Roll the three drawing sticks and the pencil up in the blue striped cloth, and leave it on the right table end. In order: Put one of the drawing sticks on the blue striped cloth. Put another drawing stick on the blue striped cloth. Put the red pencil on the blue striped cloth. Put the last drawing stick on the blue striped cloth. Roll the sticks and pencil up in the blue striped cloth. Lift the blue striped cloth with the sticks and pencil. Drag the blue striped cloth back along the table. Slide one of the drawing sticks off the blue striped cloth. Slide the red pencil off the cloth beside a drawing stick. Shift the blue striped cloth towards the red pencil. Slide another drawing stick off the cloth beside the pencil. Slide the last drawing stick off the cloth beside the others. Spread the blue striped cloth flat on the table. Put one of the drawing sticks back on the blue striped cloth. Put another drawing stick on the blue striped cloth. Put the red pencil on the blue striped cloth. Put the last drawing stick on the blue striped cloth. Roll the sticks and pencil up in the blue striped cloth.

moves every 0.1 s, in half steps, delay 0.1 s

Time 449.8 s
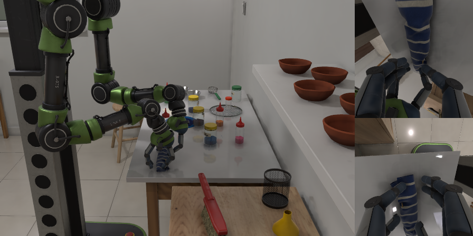C522 R478672569481598500402481499031t500475645i512523647m488523647e395619529 L485664586454578458589541479030t500524645i512477647m488477647e417621649

L506484521
L506486521
L504488517
L503492513
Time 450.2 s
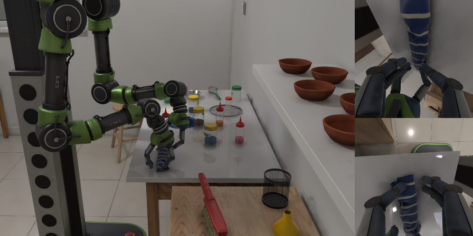C522 R478672569481598500402481499031t500475645i512523647m488523647e395619529 L486661589454578458589541479030t500524645i512477647m488477647e417621649

L501494507
hold
hold
hold
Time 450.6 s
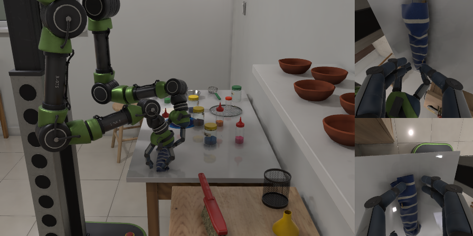C522 R478672569481598500402481499031t500475645i512523647m488523647e395619529 L487660591454578458589541479030t500524645i512477647m488477647e417621649

L498500501
L498500504502500499500
Rt500498502 L496498508503498497500
L496498511505498493500
L496496514506498492500
Rt500497501 L495496517510498490500
